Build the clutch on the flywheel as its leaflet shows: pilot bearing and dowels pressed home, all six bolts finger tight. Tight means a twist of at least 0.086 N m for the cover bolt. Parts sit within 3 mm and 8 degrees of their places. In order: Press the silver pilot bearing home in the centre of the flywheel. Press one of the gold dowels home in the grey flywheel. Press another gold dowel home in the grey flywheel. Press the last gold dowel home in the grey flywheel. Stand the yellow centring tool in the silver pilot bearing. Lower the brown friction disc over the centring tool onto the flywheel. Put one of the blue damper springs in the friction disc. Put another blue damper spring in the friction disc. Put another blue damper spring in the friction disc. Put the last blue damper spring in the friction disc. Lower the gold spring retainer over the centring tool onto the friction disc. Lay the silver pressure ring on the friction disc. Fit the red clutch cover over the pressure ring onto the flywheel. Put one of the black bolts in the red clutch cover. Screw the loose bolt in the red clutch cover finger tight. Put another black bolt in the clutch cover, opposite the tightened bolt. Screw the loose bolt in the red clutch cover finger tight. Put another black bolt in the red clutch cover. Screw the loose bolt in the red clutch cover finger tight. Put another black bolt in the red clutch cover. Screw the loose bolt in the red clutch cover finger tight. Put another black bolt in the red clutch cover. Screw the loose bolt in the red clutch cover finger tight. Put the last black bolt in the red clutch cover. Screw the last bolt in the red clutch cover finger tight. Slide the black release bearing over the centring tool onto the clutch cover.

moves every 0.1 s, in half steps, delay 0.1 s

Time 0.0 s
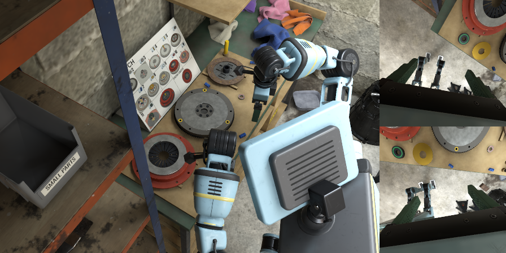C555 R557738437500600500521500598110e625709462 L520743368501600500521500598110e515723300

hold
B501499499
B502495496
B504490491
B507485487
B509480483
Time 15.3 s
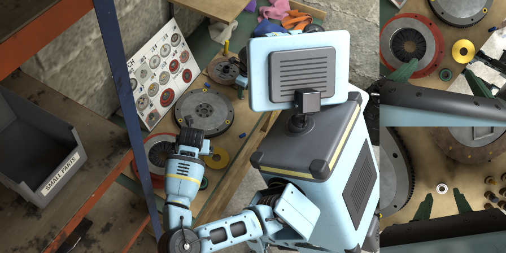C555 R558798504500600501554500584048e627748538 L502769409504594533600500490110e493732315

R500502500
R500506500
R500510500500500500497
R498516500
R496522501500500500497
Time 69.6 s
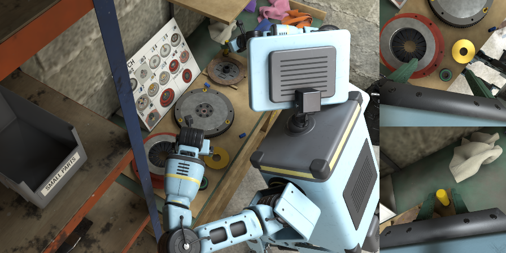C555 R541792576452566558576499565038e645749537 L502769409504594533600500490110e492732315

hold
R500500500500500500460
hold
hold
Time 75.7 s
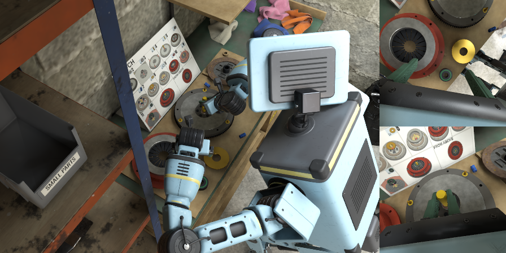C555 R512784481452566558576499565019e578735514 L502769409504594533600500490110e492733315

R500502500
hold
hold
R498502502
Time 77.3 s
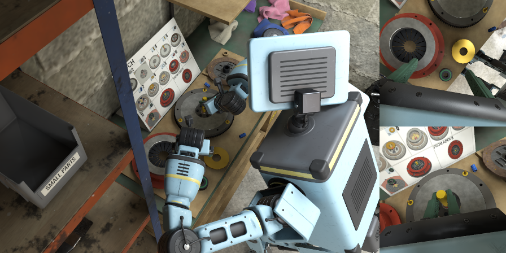C555 R512785481451566557576500565019e579735515 L502769408504594533600500490110e492733315

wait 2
R498504502
hold
R498506502
R498508502
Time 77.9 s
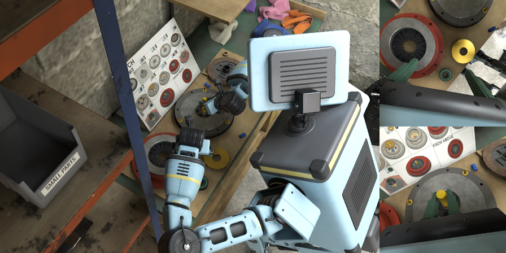C555 R512786481451566557576500565019e579735515 L502769408504594533600500490110e492733315

R498508502
R498506502
R498506502
R498506502
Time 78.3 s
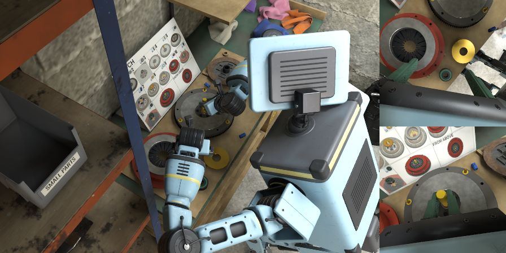C555 R512787481451566557576500565019e578736515 L502769408504594533600500490110e492733315

hold
hold
R498508502
R498510502
R498512502
hold
R498514502
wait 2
R498512502
R498508502
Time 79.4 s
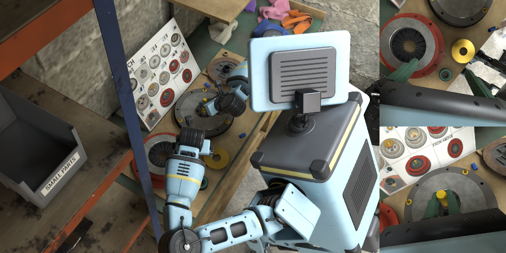C555 R512787481451565558576500565019e578736514 L502769408504594533600500490110e492733315

R498504502
R498502502500500498523
hold
hold
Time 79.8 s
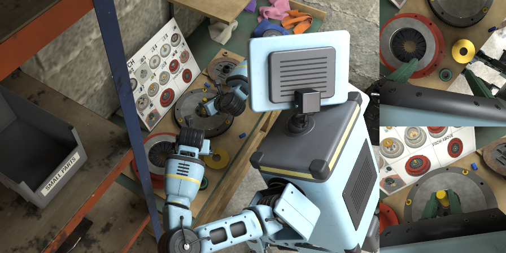C555 R512787481452566558576499565031e578736515 L502769408504594533600500490110e492733315

hold
R502498498
R505496493
R512490487498502500500
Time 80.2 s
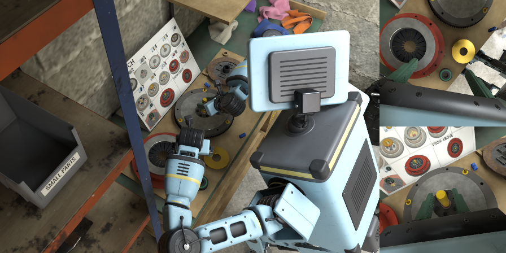C555 R512787481452566558576499565042e578736514 L502769409504594533600500490110e492733315

R520486479498504498500e498474490
R525482474497504496504e496458480
R527480472497504496500e496462480
R527482472495504497500e498468482
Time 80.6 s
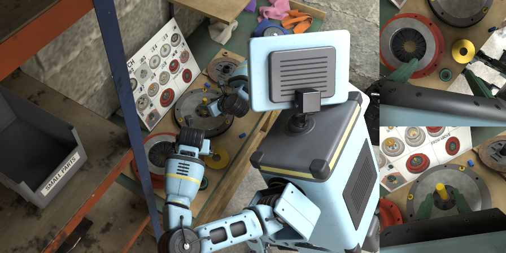C555 R517783476454567558578500563046e578731512 L502769409504594533600500490110e492732315

R522488477495504497500e497476486
R515490483
R508496490
hold
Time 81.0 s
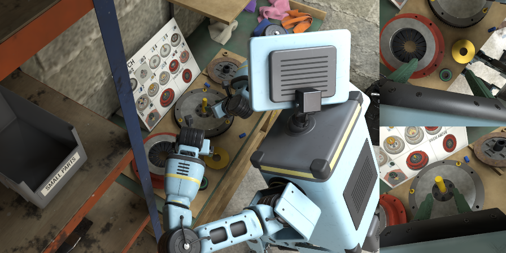C555 R521781472456569557579500561046e577726509 L502769409504594533600500490110e492732315

hold
hold
R506498509
R517498521498502498500
R528498535
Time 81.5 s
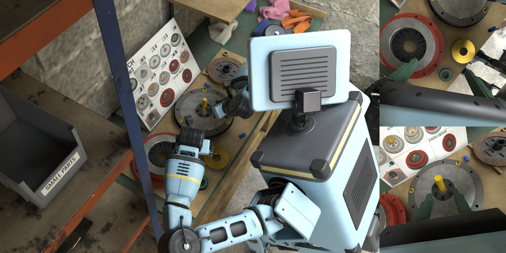C555 R521781472456569557579500561046e577726510 L502769408504594533600500490110e492732315

R534498546495500497500
R539500561495500495500
R540502575495500495500
R538506584495500495500
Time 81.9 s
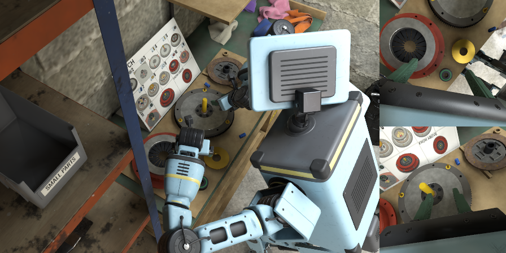C555 R528780482458572555579500561046e588726519 L502769408504594533600500490110e492732315

R531508588492500493500
R525512589492500493500
R523514589493500495500
R521514590493500495500
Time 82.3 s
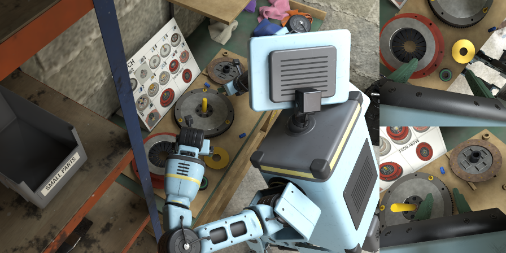C555 R535782500461577551579500561046e607731531 L502769409504594533600500490110e492732315

R518514586495500495500e576520521
R517514580495500495500e564516513
R513512571
R509512561498500498500
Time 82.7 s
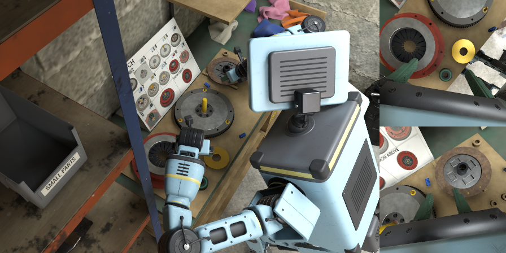C555 R540785519464580547579500561046e624736536 L502769408504594533600499490110e492733315

R507516554497502496500
R503518553
R501518551
R500518549500500500500
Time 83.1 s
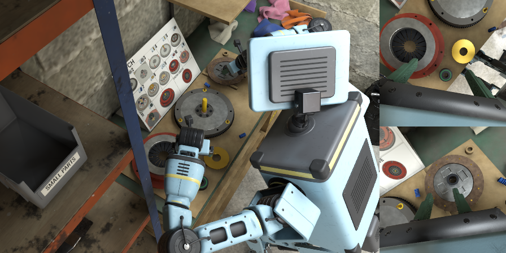C555 R541788531465582546580500561046e631740537 L502769408504594533600500490110e492732315

R502514547
R500512539498500500500
R499510527
R499504515500500500500
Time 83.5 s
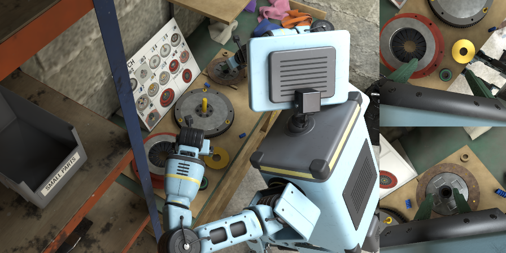C555 R542792541466582545579500561046e635743537 L502769409504594533600500490110e492732315

hold
R500500500
hold
R500502500500500500503
